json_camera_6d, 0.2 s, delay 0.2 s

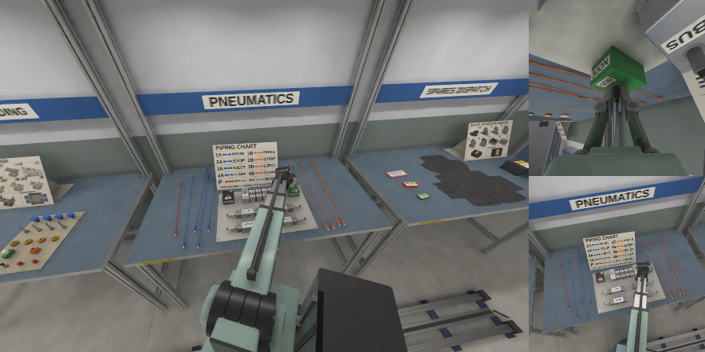R 182 65 1117, 36 34 87, -77 -42 49, 10. Base. Camera 851, 0 -76 -65
{"arm": {"position": [0.182, 0.065, 1.117], "rotation": [-0.528, 0.842, -0.114, -0.768, -0.416, 0.487], "gripper": 0.010}, "base": [0.000, 0.000, 0.000]}

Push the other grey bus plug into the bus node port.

{"arm": {"position": [0.182, 0.063, 1.116], "rotation": [-0.528, 0.842, -0.113, -0.768, -0.416, 0.487], "gripper": 0.022}, "base": [0.000, 0.000, 0.000]}
